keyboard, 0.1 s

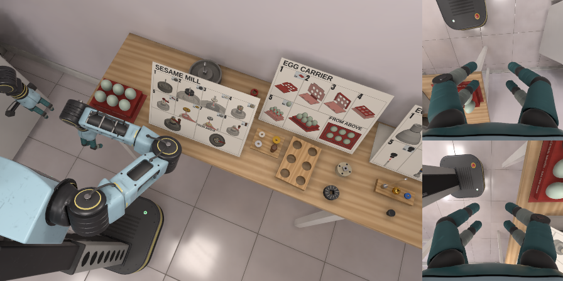R -418 1076 386, 0 100 1, 35 -1 94, 41, tips 18 -29 131, 19 28 131, -19 28 131, -19 -28 131. L -658 1077 504, 0 100 1, -89 0 46, 50, tips 19 33 131, 19 -33 131, -19 -33 131, -19 33 131. Base. Camera 1235, 0 95 33, 100 0 0

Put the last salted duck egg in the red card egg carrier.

R> w1 L> f1 w1 B 1 0 0.0
